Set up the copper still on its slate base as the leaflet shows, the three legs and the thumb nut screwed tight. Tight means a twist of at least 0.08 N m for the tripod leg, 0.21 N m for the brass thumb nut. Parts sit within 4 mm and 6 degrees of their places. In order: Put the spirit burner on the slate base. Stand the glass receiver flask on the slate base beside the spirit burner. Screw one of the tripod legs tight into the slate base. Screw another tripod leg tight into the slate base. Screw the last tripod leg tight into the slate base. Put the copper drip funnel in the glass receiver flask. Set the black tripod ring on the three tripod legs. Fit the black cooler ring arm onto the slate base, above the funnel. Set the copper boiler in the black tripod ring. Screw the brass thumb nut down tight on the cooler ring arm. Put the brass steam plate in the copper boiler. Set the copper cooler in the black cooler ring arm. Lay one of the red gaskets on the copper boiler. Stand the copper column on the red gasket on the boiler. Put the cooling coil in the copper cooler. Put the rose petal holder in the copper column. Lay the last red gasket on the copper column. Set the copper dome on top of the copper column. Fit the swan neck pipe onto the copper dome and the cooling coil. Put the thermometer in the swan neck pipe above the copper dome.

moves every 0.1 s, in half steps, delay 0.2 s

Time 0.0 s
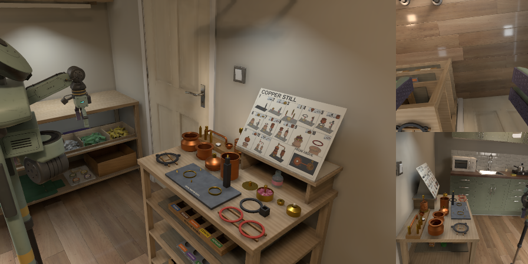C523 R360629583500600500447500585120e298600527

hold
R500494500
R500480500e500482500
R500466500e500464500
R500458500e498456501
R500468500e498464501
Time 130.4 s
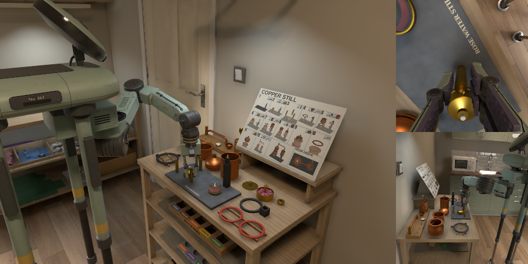C523 R495666527500600499401500489023e427589585

hold
hold
hold
hold
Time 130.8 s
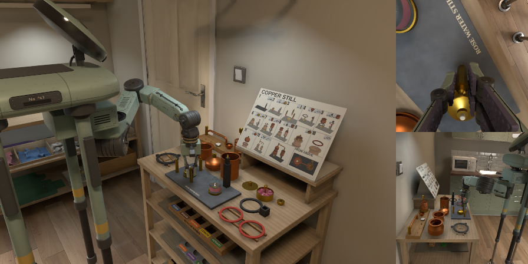C523 R495666526501600499401501489014e427589585

R497500499501500502495
R497500499501504502500
R497500499500524500500
R497500499498550501500
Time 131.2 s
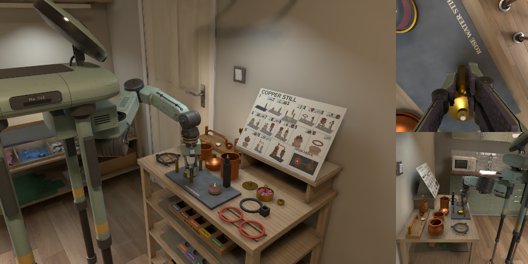C523 R495666526501600499401501489013e427589585

R497500499500580500500
R497500499500602500500
R498500501500616500500e503536509
R498500501500618500500
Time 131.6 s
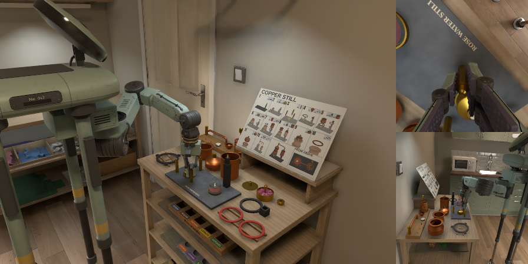C523 R495666526501600499409501541013e428595587

R498500501500618500500
R498500501500616500500e504530505
R498500501501616497500
R498500501501616497500
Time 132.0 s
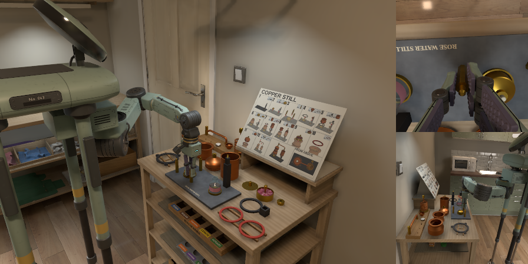C523 R495666526500600499470501595013e429602588

R498500501500618500500e502526506
R498500501500614500500
R498500501500616500500
R498500501500614500500e503528503
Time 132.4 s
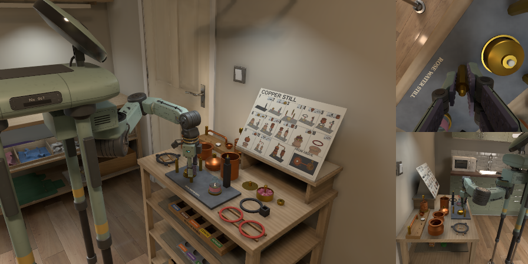C523 R495666526500600499552501585013e429608589

R498500501499616498500
R498500501501616497500e501520502
R498500501501618497500
R498500501502616499500
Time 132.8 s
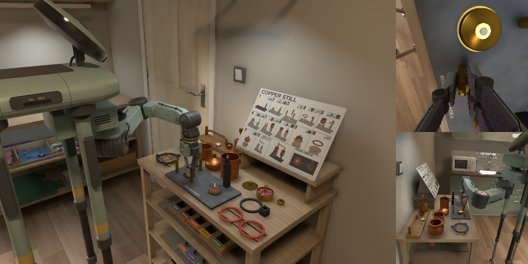C523 R495666526500600499598500518013e430613590

R500500500500618500500e506522500
R500500500499616498500
R498500501499616498500e499516498
R498500501499614498500e498500501
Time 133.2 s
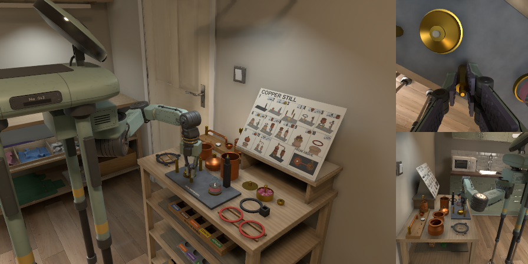C523 R495666526500600499584500447013e431618590

R497500499499614498500e494478500
R497500499499616498500
R497500499500616500500e502504499
R497500499500612500500
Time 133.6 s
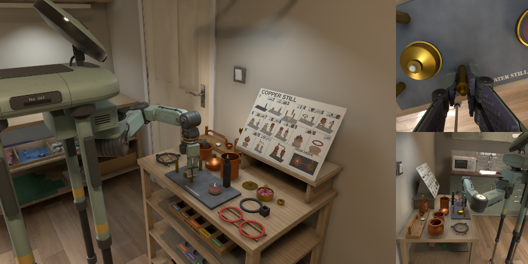C523 R495666527500600499516499401013e431617590

R497500499500594500500
R497500499500568500500
R497500499500536500500e498502501
hold
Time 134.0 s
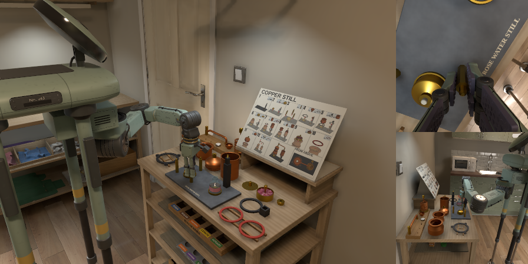C523 R495666527500600499442500418013e432620590

hold
hold
R500500500500500500500
hold
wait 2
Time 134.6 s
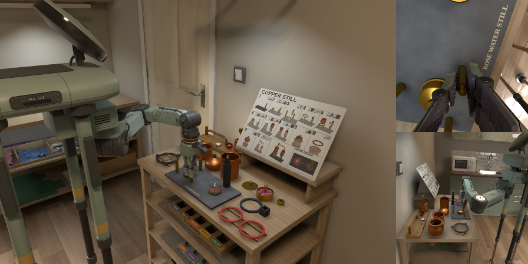C523 R495666527500600499438500422013e431620590

R500500500500500500515
R500500500500500500510
hold
hold
R500500500500498500500
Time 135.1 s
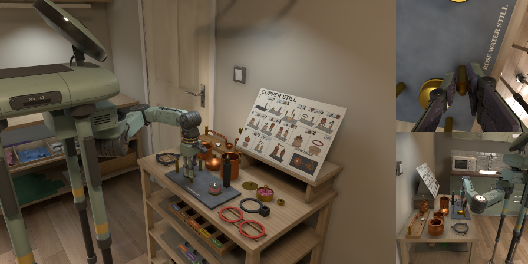C523 R495666527500600499437500422023e431620590

R500498500500480500500
R497498499500456500500
R497500499498426501500e494488500
R498502501498400501500
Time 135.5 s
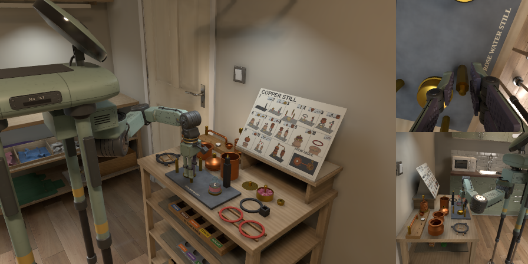C523 R495666526500600499450500413023e431619590

R500500500500386500500e497478499
R500500500501382502500
R500500500499384503500e498476501
R500500500498382501500
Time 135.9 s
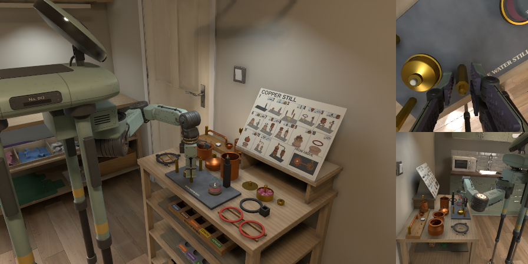C523 R495666526500600499525499403023e430616590

R500500500500382500500e496474500
R500500500501384502500
R500500500501382502500e497474499
R500500500498382501500
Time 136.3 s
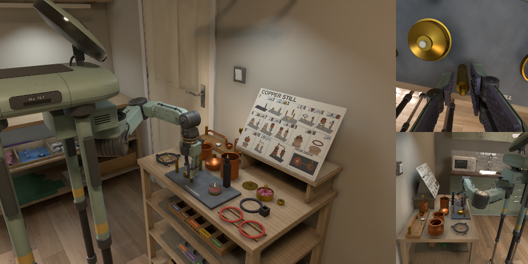C523 R495666526500600499594500466023e430610590

R500500500498382501500e493472498
R500500500498380501500
R500498500501384502500e498466494
R500500500501382502500
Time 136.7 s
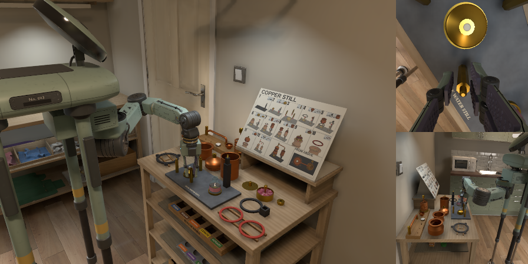C523 R495666526500600499587500550023e428605589

R500500500501384502500
R500500500498382501500e494468496
R500500500498382501500
R500498500500384500500e495462491
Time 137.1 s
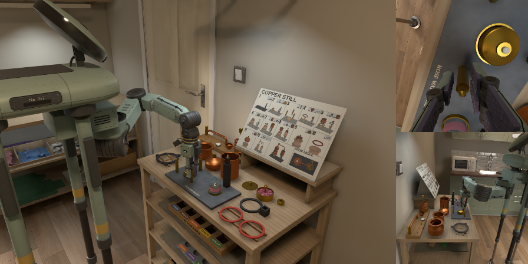C523 R495666526500600499530501595023e428599588

R500500500501382502500
R500500500501384502500e497464492
R500500500498402501500
R500500500500424500486
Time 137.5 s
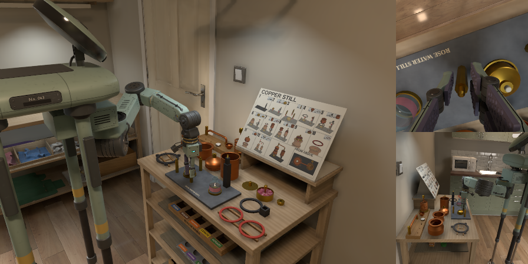C523 R495666526500600499449500586023e428591586

R500500500500458500500e499506503
hold
hold
R498500501500500500500
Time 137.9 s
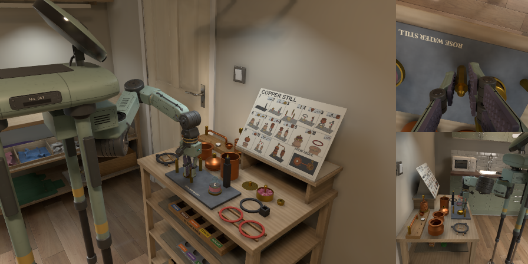C523 R495666526500600499421501562014e427590586

hold
R498500501500502500495
R498500501500520500500
R498500501500542500500
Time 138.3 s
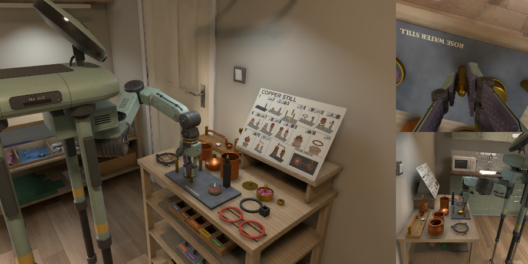C523 R495666526501600499421501562013e427591586

R498500501500572500500e502520506
R498500501502598499500
R498500501502610499500
R498500501500612500500e503530508
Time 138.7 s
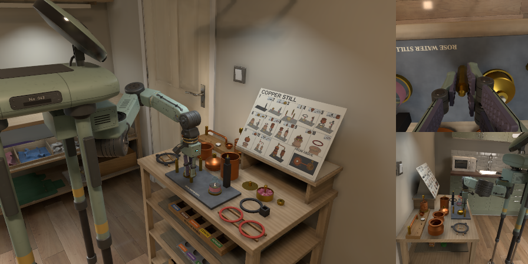C523 R495666526501600499468501595013e428595587

R498500501500612500500
R498500501500614500500e504528505
R498500501499614498500
R498500501499614498500e502528506
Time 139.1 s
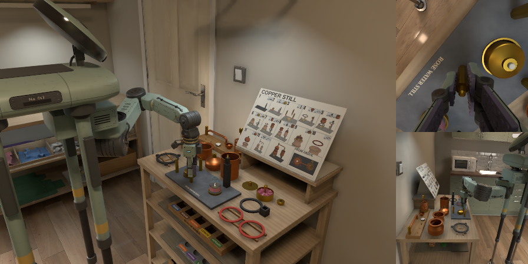C523 R495666526500600499547501588013e428601588

R500500500501614497500
R500500500502612499500
R500500500500610500500e505522502
R500500500499612498500
